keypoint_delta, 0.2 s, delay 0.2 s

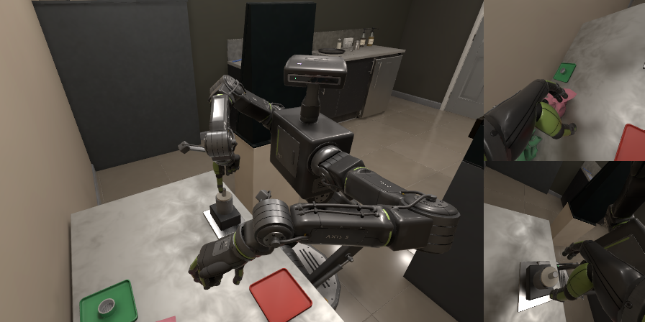R -67 514 710, 0 100 1, 10 -1 100, 78, tips 15 0 125, 24 94 125, 6 93 125, -10 41 66, -22 39 59. L -52 524 357, 0 100 1, 99 0 -12, 56, tips 15 -11 124, 24 -82 126, 6 -82 125, -10 -40 66, -21 -39 60. Base. Camera 1523, 0 53 85, 100 1 0

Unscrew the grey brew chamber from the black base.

R501513500500500508498500491t500504500i500495500m500495500r500500500l500500500 L500500501505500499496499500t500500500i500500500m500500500r500500500l500500500 B500500500
